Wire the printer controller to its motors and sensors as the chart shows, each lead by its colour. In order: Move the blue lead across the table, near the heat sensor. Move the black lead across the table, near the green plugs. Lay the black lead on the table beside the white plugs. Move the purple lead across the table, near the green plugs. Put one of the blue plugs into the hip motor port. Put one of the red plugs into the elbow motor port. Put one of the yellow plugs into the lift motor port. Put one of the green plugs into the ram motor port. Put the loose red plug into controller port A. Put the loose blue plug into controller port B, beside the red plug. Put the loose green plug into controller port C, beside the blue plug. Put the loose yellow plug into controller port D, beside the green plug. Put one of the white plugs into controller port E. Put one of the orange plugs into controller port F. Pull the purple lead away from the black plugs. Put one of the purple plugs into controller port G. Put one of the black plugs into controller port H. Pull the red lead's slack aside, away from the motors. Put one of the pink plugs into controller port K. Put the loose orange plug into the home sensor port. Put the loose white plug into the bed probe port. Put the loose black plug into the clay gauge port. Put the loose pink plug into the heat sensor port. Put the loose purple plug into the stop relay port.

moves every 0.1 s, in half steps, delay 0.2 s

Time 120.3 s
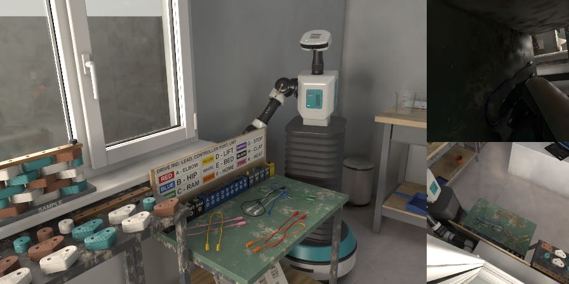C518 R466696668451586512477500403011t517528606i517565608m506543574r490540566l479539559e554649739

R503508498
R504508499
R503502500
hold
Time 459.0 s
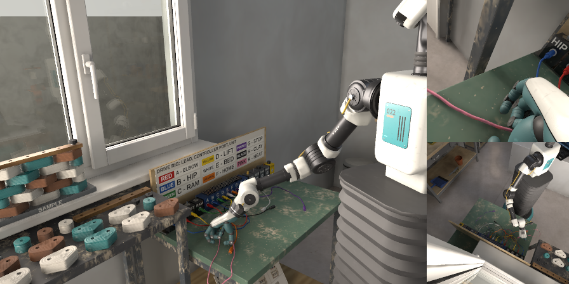C518 R497697536494597475403500523019t517523607i517571607m506544574r490540565l478539559e595621559

hold
R500494497
R500492497
R502486499
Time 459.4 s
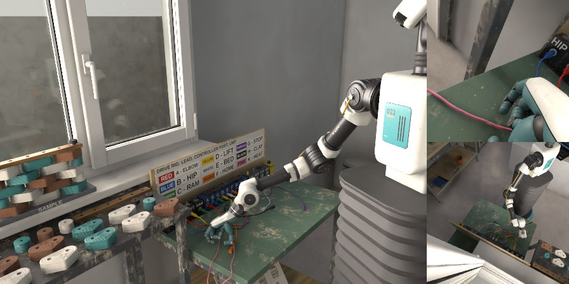C518 R496697536494597475403500523019t517523606i517570608m506544574r490540566l478539559e595621559

R502480499
R502470499
R502464499
R502456499
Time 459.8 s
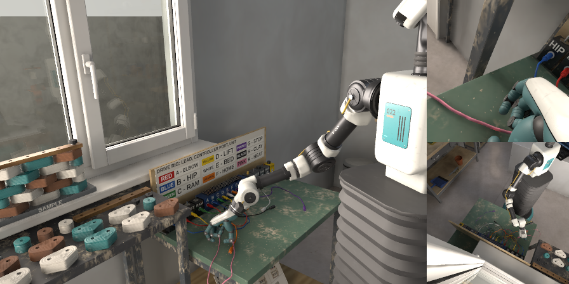C518 R496694536494597475403500523019t517523606i517570608m506544574r490540566l478539559e596620561

R502450496
R500450497
R500458497
R502474499
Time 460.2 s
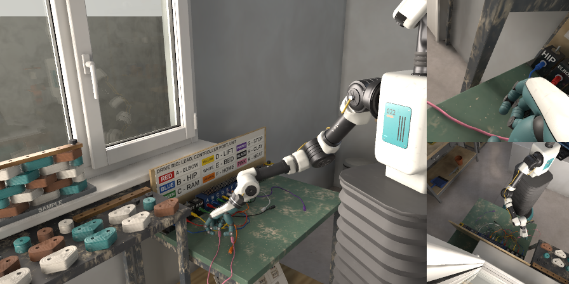C518 R497685536494597475403499523019t517523606i517570608m506544574r490540566l478539559e596616566

hold
hold
hold
R506490495500498500500t500502500i500497499
R515484493501498502500t500510497i501490496m500500498r500500498l501500499
